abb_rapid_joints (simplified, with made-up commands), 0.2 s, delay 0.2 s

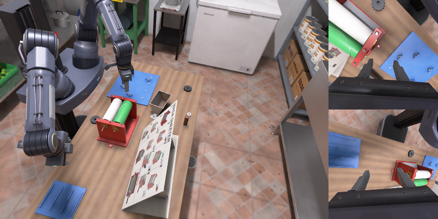R joints 10 35 -56 76 23 91 -83, 354 -492 205, -15 40 -91, -31 85 42, 72. L joints -51 42 -18 99 -5 53 76, 396 -37 173, 0 0 -100, -59 81 0, 52. Torso joints 545. Base. Camera 766 -819 933, -13 67 -73, 96 27 8
T_ROB_R: MoveAbsJ [10.1,34.9,-56.3,75.9,22.6,90.5,-82.6], v10, fine, tool0;
T_ROB_R: g_MoveTo 72.5;
T_ROB_L: MoveAbsJ [-50.8,41.7,-17.8,98.9,-5.4,52.8,76.1], v10, fine, tool0;
T_ROB_L: g_MoveTo 52.4;
Set_torso [545.0];
Set_base [0.0,0.0,0.0];

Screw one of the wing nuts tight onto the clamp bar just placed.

T_ROB_L: MoveAbsJ [-52.5,39.2,-23.0,103.5,-3.0,50.7,87.7], v150, fine, tool0;
